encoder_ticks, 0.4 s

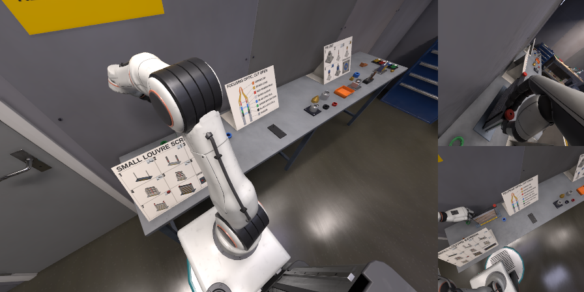R joints -10 22 91 -65 90 83, 645 -33 233, 0 0 -100, 6 -100 0, 34, tips 21 39 177, 34 94 178, 9 94 178, -14 57 93, -30 55 83. Torso joints 538. Base. Head -34 52. Camera 5 115 778, 51 -34 -79, -56 -83 0
1933,2301,3084,1310,3070,2994,34,21,39,177,34,94,178,9,94,178,-14,57,93,-30,55,83,538,0,0,2048,1662,2639

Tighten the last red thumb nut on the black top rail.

1947,2219,3199,1350,2857,2910,34,20,38,177,34,94,178,9,94,178,-14,58,94,-30,55,84,538,0,0,2048,1662,2639
